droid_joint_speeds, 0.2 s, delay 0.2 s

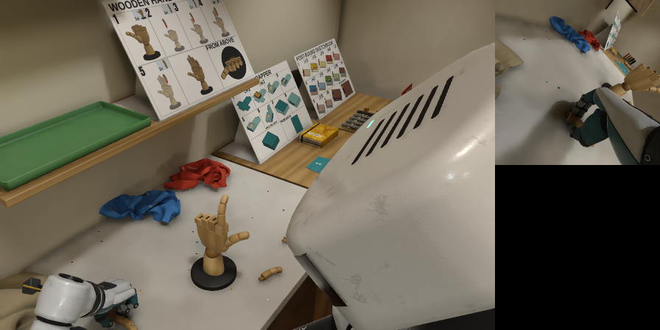R joints 43 -11 52 -50 -93 87, 583 -241 15, -3 -7 -100, 12 -99 7, 19, tips 15 30 123, 23 64 124, 6 65 124, -10 40 65, -21 39 59. Torso joints 337. Base. Camera 53 188 761, 38 -78 -50, -90 -44 0

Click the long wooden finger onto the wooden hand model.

[0.00, 0.00, 0.00, 0.00, 0.00, 0.00, 1.00, -0.003, -0.042, 0.015, 0.003, 0.010, 0.006, 0.001, 0.013, 0.006, 0.000, 0.000, -0.006, -0.001, 0.000, -0.007, 0.000, 0.000, 0.000, 0.00]
